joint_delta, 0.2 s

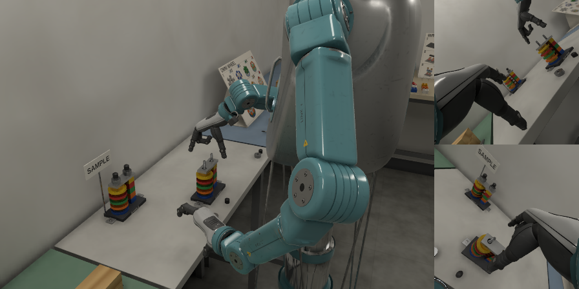R joints 7 10 -51 112 -20 -84 54, 346 -34 164, 1 2 -100, 100 -4 1, 68, tips 15 -9 124, 15 104 124, 6 44 74. L joints -21 48 -39 87 35 37 -5, 274 250 82, 55 -33 -77, -66 40 -64, 96, tips 15 12 123, 21 -106 124, 4 -106 125. Torso joints 501. Base. Camera -36 970 710, 30 -85 -44, -94 -33 0

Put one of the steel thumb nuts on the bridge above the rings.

R520490473475523521468491t500506501i500497501m500500501 L505496495490496504504500 T503 B500500500
